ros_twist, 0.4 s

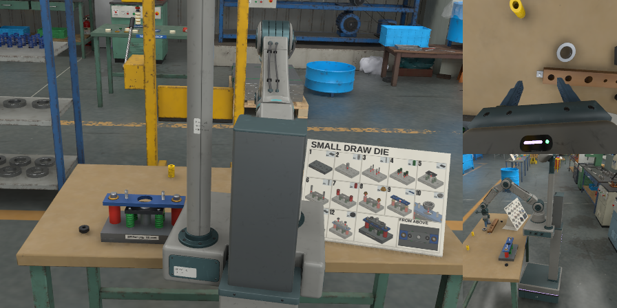R 627 69 116, -1 0 -100, 31 -95 -1, 71. Base. Camera -1068 -55 809, 92 13 -37, 15 -99 3

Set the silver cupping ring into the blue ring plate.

twist: {linear: {x: 0.138, y: -0.122, z: -0.058}, angular: {x: 0.01, y: -0.01, z: -0.52}}
gripper: {position: 0.071}
cmd_vel: {linear: {x: 0.000, y: 0.000}, angular: {z: 0.000}}
